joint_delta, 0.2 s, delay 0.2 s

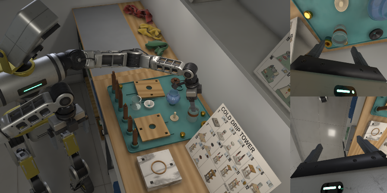R joints 105 11 -75 86 -76 109 -101, 403 4 361, 0 0 -100, 0 100 0, 110. L joints 30 71 -14 58 64 -81 12, 411 676 130, 20 15 -97, -61 79 0, 84. Torso joints 438. Base. Camera 1059 -234 1205, -54 48 -69, 63 77 4

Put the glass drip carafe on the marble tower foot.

R500500500499500500500500 L497493499490494514499500 B500500500
